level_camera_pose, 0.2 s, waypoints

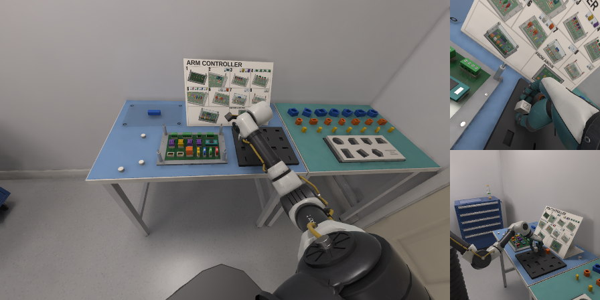R 124 540 596, 0 100 -1, -10 1 100, 30, tips 15 24 124, 24 69 125, 6 69 125, -10 40 66, -21 39 59. Base. Head -36 40. Camera 574, 6 73 68, 100 -9 0
R531635399500600499490501600030t500500500i500500500m500500500r500500500l500500500 B500500500 E500500

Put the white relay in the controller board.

R531635399500600499490501600022t500504500i500495500m500495500r500500499
